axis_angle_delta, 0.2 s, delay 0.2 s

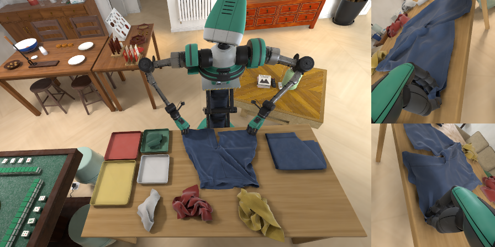R 329 -280 24, 0 0 -100, 67 75 0, 0, tips 13 41 125, 22 50 126, 2 51 126, -13 47 122, -28 49 109. L 346 189 16, 0 0 -100, -65 76 0, 15, tips 15 -32 124, 21 -61 126, 4 -61 125, -13 -59 122, -28 -65 110. Base. Camera 1100 -172 1108, -61 -8 -79, -1 100 -9

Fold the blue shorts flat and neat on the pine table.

right position: 0.0 0.0 0.0; thumb: 0.7 3.6 -1.9; index: -0.3 -2.0 -1.0; middle: 0.3 -1.2 -0.6; ring: 0.0 0.0 0.0; little: 0.0 0.0 0.0
left position: 0.3 -0.3 -0.2; rotation: 0.78 0.62 0.05 0.2; gripper: 0.0; thumb: 0.0 -0.7 0.0; index: 0.0 1.0 -0.1; middle: 0.0 0.8 0.0; ring: 0.0 0.8 0.0; little: 0.1 1.0 0.0
base: 0.0 0.0 0.0
